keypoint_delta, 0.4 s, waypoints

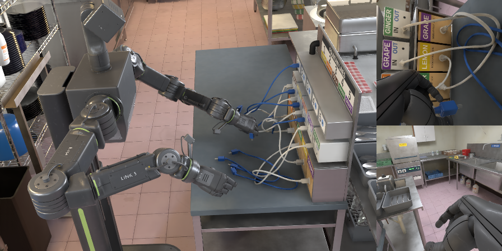R 39 817 936, 47 71 53, 75 0 -67, 15, tips 12 20 105, 13 59 106, 5 36 62, -8 33 55, -18 32 50. L 166 1042 1480, 31 80 52, -86 0 51, 15, tips 12 -20 104, 13 -58 105, 5 -36 63, -8 -34 55, -18 -33 50. Base. Camera 1178, -5 55 83, 100 9 0

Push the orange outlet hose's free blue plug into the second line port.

R500500500503500497496500503t500500500i500500500m500500501l500500500 L500500500508500495492500505t500494500i500507500m499500500r500500500l500500500 B500500500
